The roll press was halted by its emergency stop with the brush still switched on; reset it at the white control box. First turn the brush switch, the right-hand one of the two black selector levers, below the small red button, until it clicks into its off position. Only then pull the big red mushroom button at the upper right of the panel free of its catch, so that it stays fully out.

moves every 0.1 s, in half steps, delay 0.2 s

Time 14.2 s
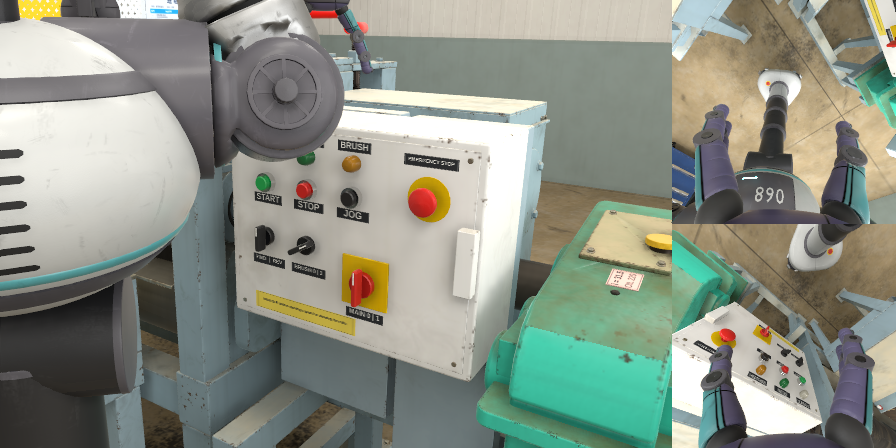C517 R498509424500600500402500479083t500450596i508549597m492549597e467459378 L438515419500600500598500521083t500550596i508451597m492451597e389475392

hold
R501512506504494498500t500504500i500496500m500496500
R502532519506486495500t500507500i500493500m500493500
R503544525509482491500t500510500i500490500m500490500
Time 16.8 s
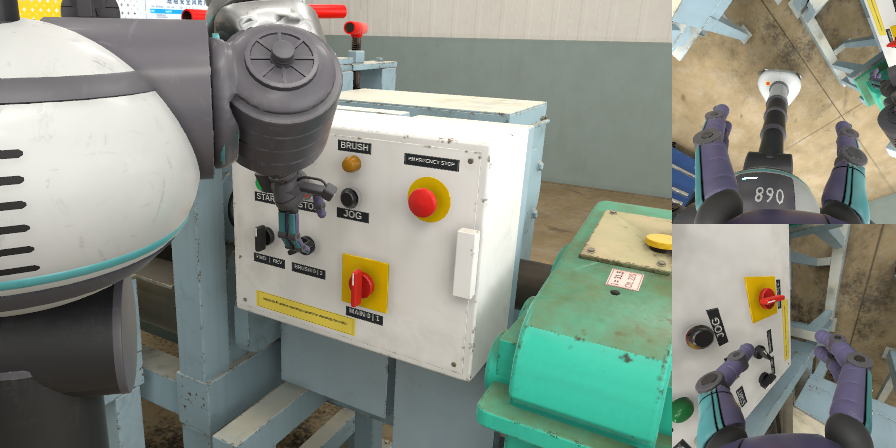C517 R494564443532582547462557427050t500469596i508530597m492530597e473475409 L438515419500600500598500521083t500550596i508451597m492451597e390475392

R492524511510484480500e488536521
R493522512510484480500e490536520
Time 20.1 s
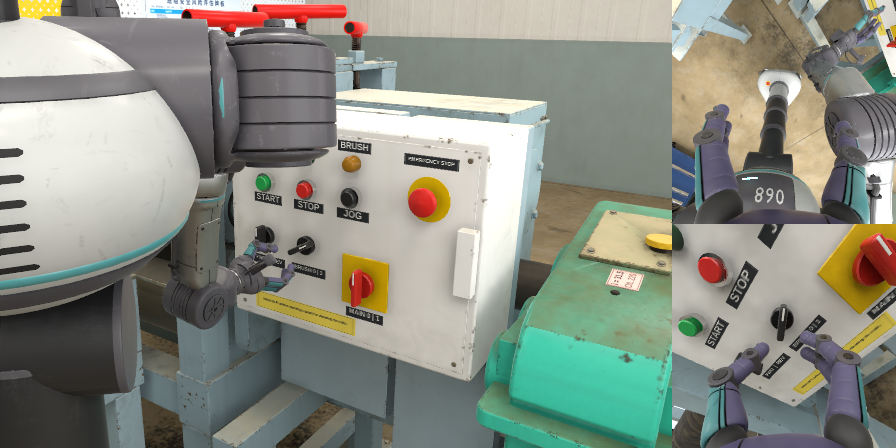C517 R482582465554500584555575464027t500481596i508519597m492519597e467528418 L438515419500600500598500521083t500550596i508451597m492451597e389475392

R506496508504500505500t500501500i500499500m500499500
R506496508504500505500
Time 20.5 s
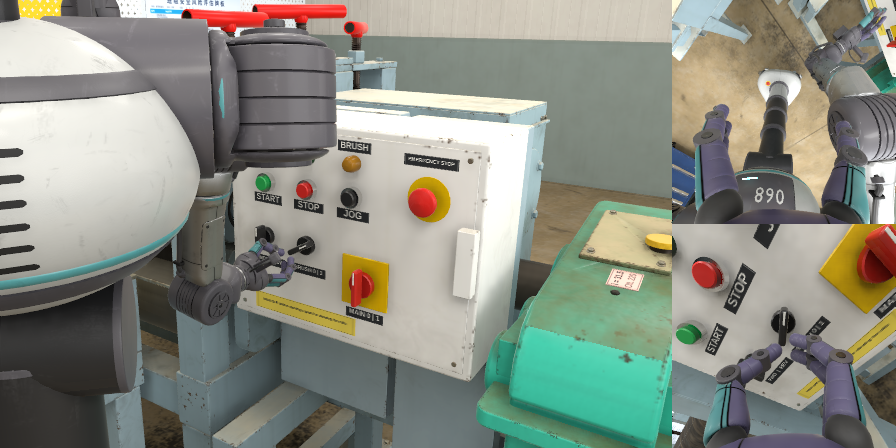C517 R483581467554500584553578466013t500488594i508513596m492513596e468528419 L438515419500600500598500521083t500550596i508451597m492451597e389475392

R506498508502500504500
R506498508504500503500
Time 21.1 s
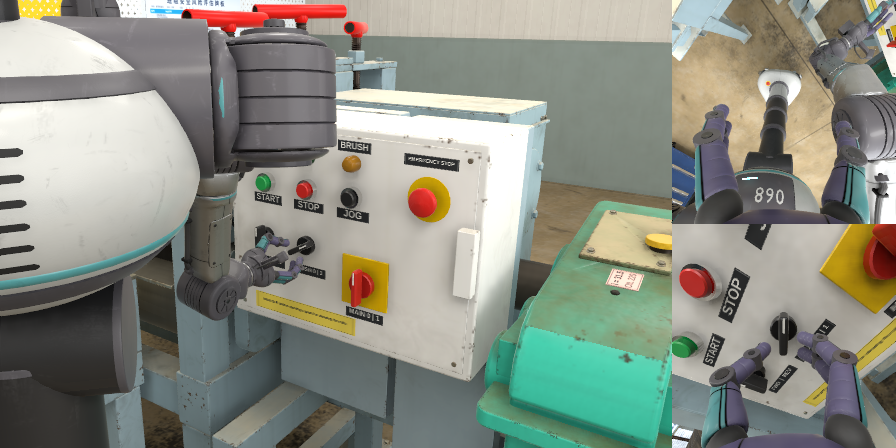C517 R486581470555500584548582468021t500483596i508516597m492516597e469528419 L438515419500600500598500521083t500550596i508451597m492451597e389475392

R507500510504500505500
R507498510503500505500
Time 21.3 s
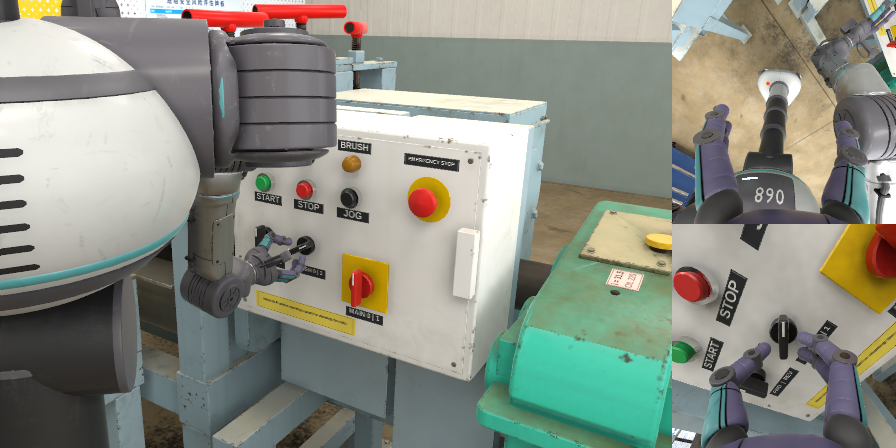C517 R486581471555500584547583470021t500483596i508516597m492516597e470528419 L438515419500600500598500521083t500550596i508451597m492451597e389475392

R506498508503500505500
R506500508503500505500
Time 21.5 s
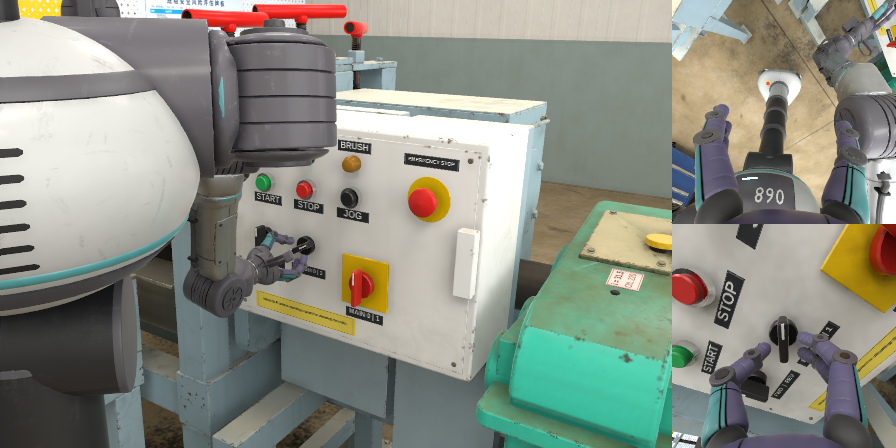C517 R487581473555500584545584470021t500483596i508516597m492516597e471528420 L438515419500600500598500521083t500550596i508451597m492451597e389475392

R506500508503500505500
R505498506504500505500
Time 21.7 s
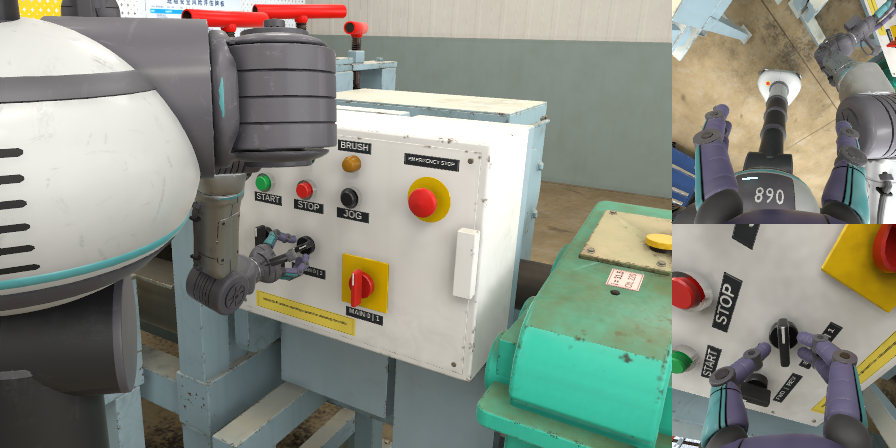C517 R488581473555500584543585471021t500483596i508516597m492516597e471529420 L438515419500600500598500521083t500550596i508451597m492451597e389475392

R503498505
hold
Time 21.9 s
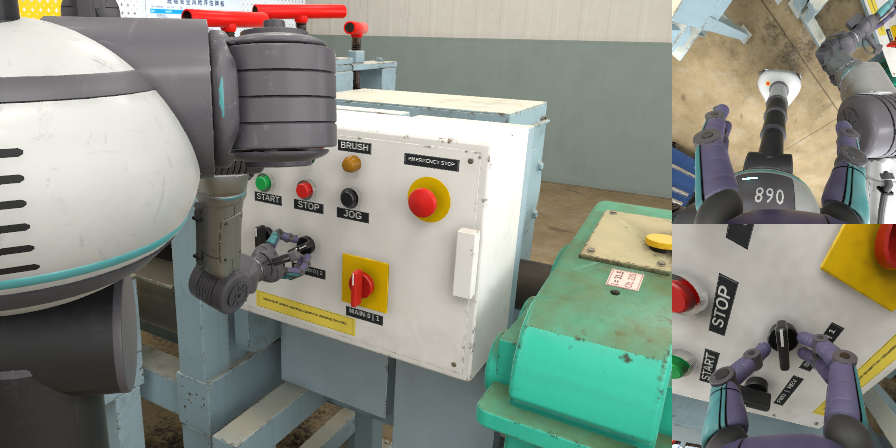C517 R488581474555500584542587472021t500483596i508516597m492516597e472529420 L438515419500600500598500521083t500550596i508451597m492451597e389475392

hold
hold
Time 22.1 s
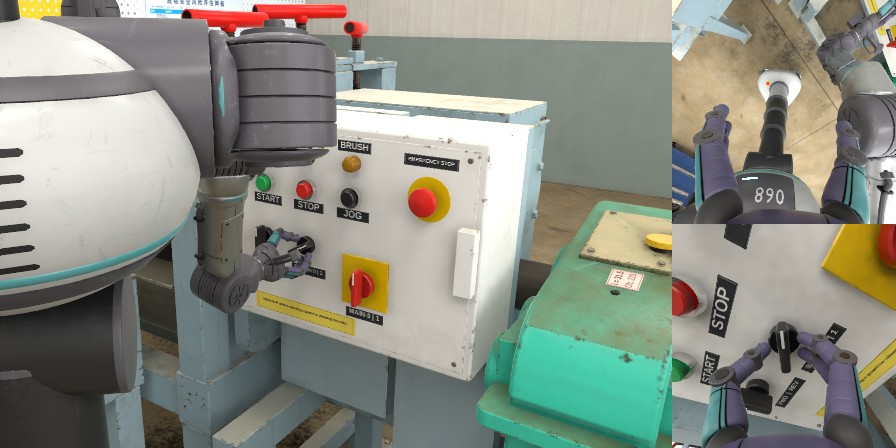C517 R488581475555500584541587473021t500483596i508516597m492516597e472529420 L438515419500600500598500521083t500550596i508451597m492451597e389475392

Rt500503500i500496500m500496500
Rt500504500i500495500m500495500
Ri500495500m500495500
Rt500504500i500495500m500495500
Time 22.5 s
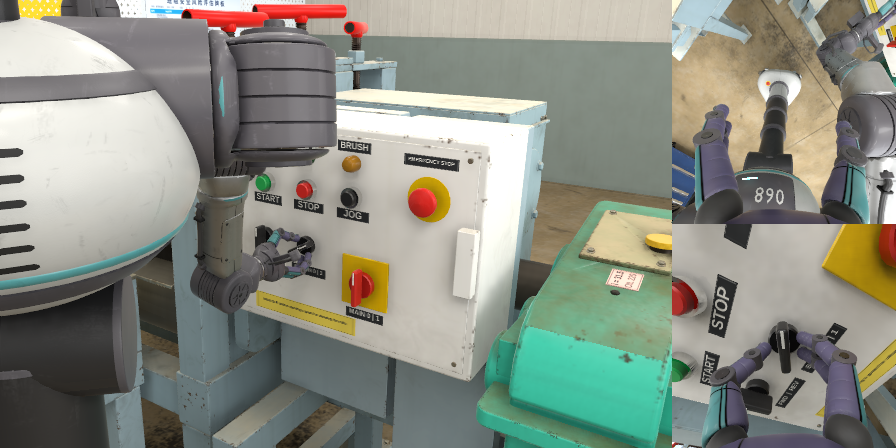C517 R488581475555500584541587473017t500485596i508514597m492514597e472529420 L438515419500600500598500521083t500550596i508451597m492451597e389475392

R499498498t500504500i500495500m500495500
Rt500504500i500495500m500495500
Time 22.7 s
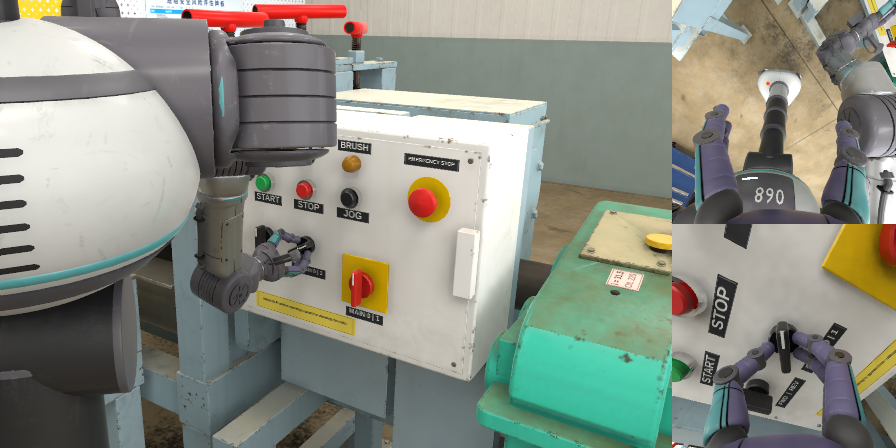C517 R488581475555500584541587473012t500487596i508511597m492511597e472529420 L438515419500600500598500521083t500550596i508451597m492451597e389475392

Rt500504500i500495500m500495500
Rt500504500i500499499m500499499
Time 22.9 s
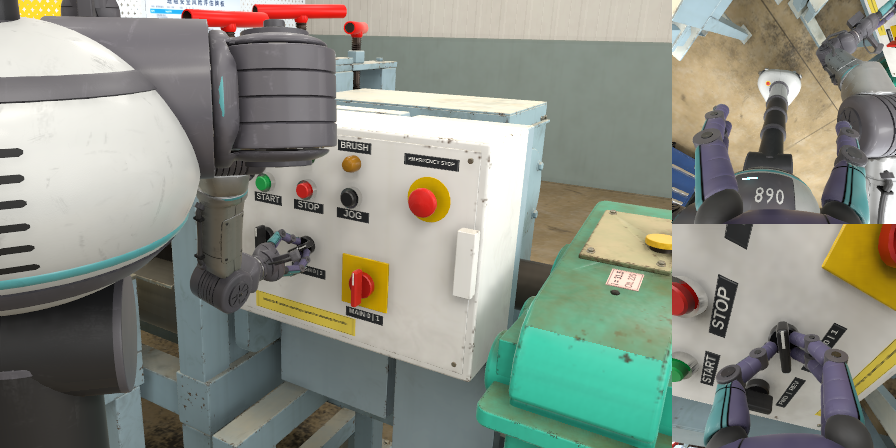C517 R488581474555500584541587473007t500490596i508509597m492509597e472529420 L438515419500600500598500521083t500550596i508451597m492451597e389475392

Rt500501500i500498499m500497499
Rt500510495i500489495m500489495
Rt500520487i500481490m500481490
Rt500525481i500476486m500476486
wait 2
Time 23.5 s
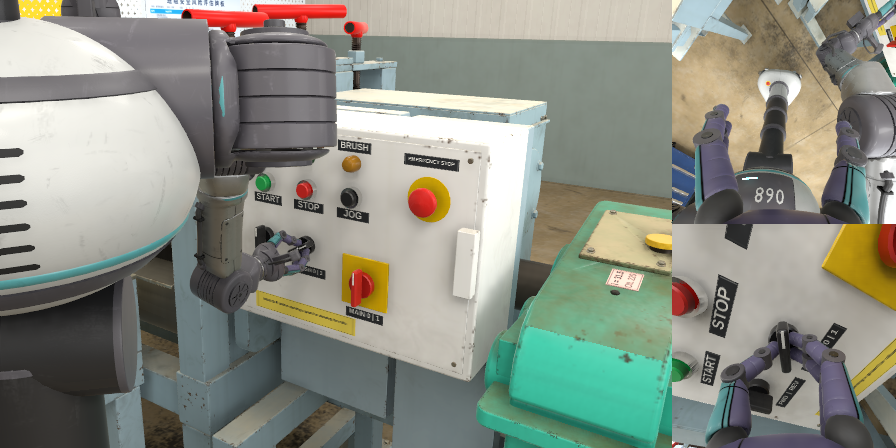C517 R488581475555500584541587473003t500493595i508507597m492507597e472529420 L438515419500600500598500521083t500550596i508451597m492451597e390475392

Rt500523483
R497500499499500498500
R498498501495500494500
R498498501492498488500
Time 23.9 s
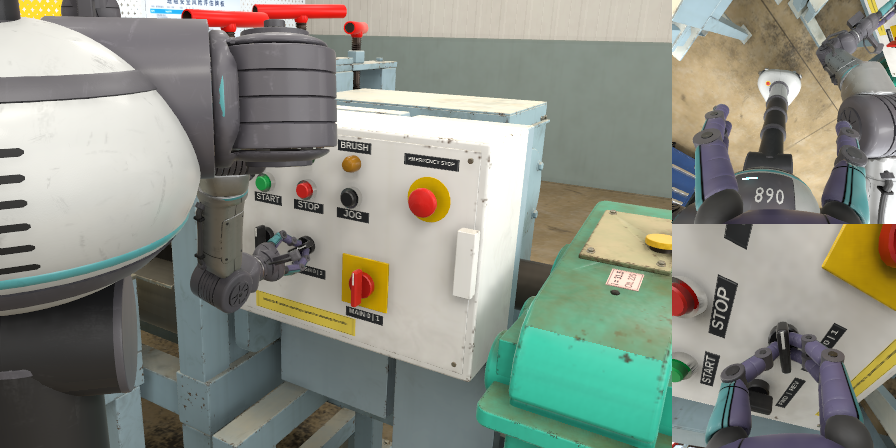C517 R488581475555500583542587472003t500493595i508507597m492507597e472529420 L438515419500600500598500521083t500550596i508451597m492451597e389475392

R498498501491498485500
R497498499490500483500
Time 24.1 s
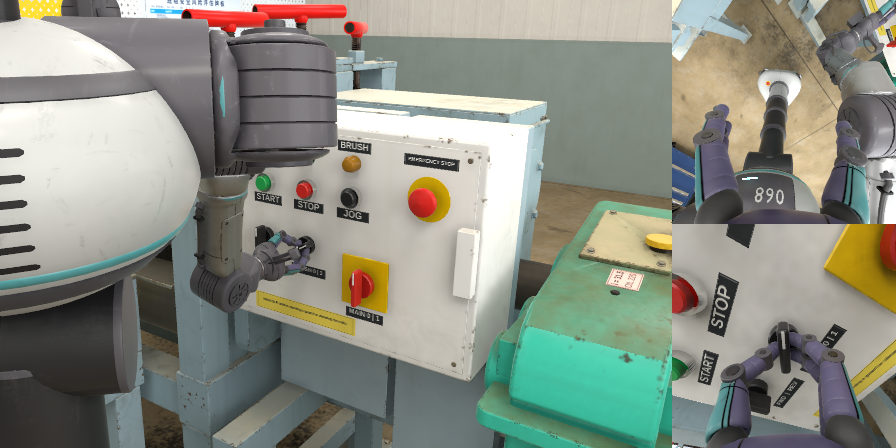C517 R488581475555500584545584470003t500493595i508508597m492507597e471529420 L438515419500600500598500521083t500550596i508451597m492451597e390475392

R497498499486500480500
R498498501485500478500
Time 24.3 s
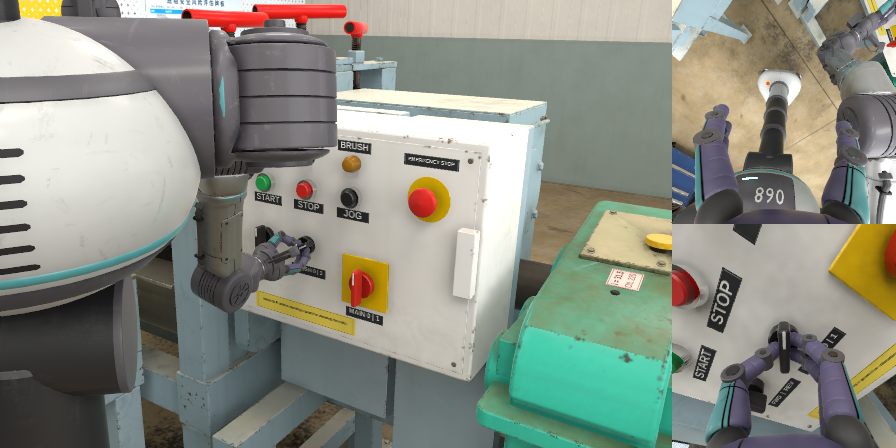C517 R488581475555500584550580467003t500493595i508508597m492507597e471529420 L438515419500600500598500521083t500550596i508451597m492451597e389475392

R498498501485500476500
R497500499485500474500
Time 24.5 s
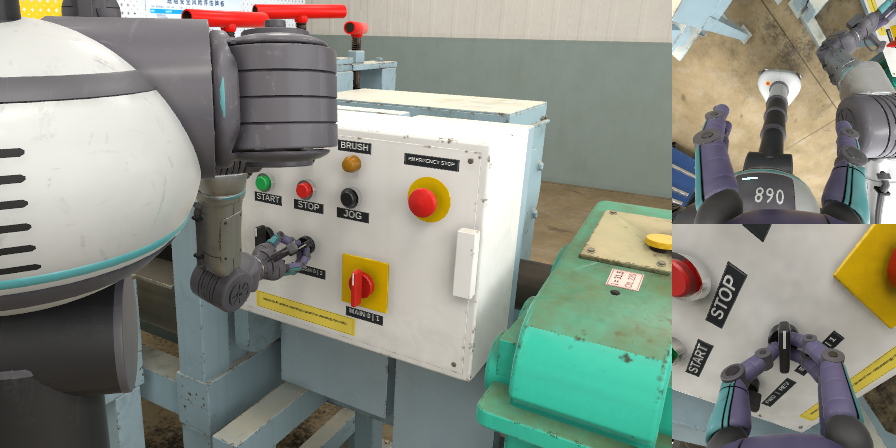C517 R488581475555501584556574463003t500493595i508508597m492507597e470529419 L438515419500600500598500521083t500550596i508451597m492451597e389475392

R500500500484500475500e503502501
R500500500484500475500
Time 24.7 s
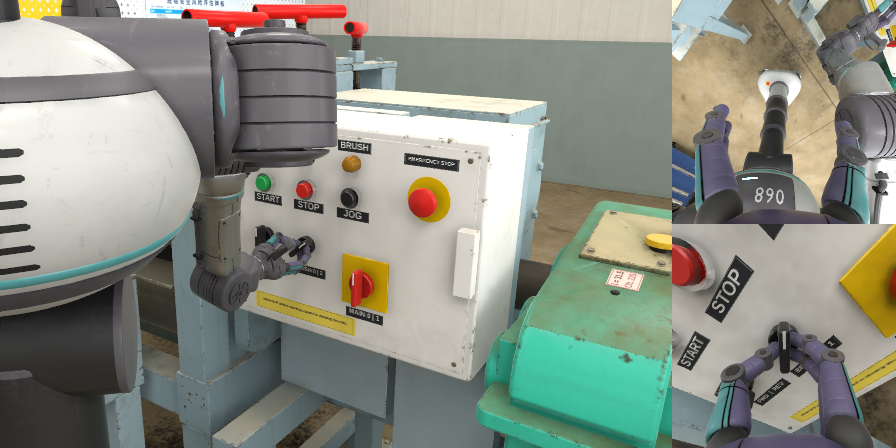C517 R488581475555500584563566459003t500493595i508508597m492507597e470529419 L438515419500600500598500521083t500550596i508451597m492451597e389475392

R500500500483500473500
R500500500483498473500
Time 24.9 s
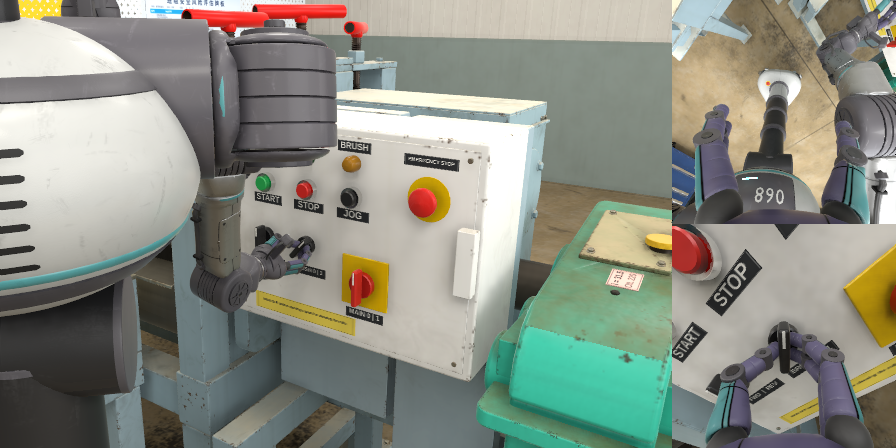C517 R488581475555500583568557455003t500493595i508508597m492507597e470529419 L438515419500600500598500521083t500550596i508451597m492451597e389475392

R500498500481498474500
R500498500481500474500
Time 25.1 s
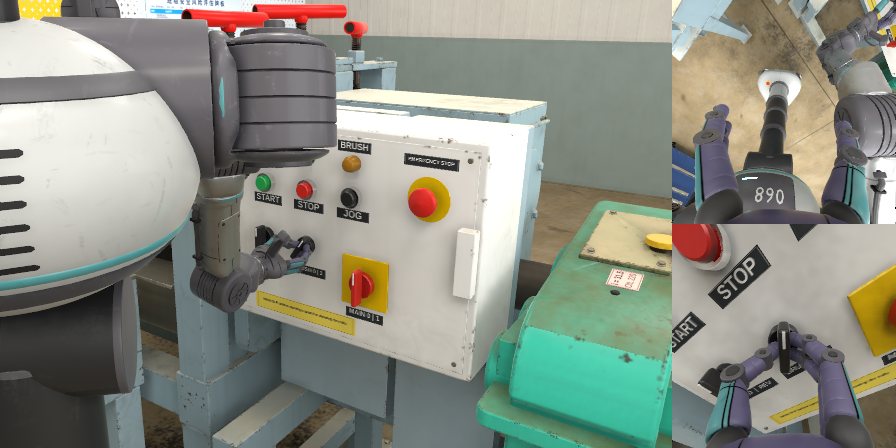C517 R488581475555500584574547452003t500493595i508508597m492507597e470529419 L438515419500600500598500521083t500550596i508451597m492451597e389475392

R500498500484500475500
R500498500486500475500
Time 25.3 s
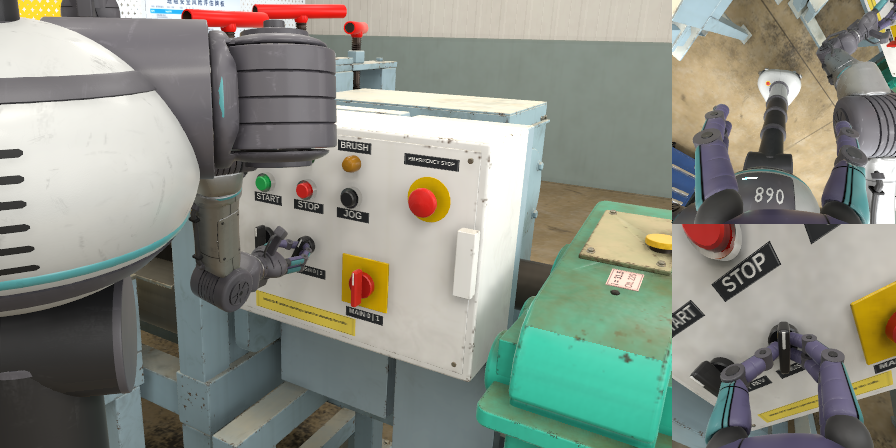C517 R488581475555501584578536449003t500493595i508508597m492507597e469529419 L438515419500600500598500521083t500550596i508451597m492451597e390475392

R500500500485500476500
R500500500485500478500
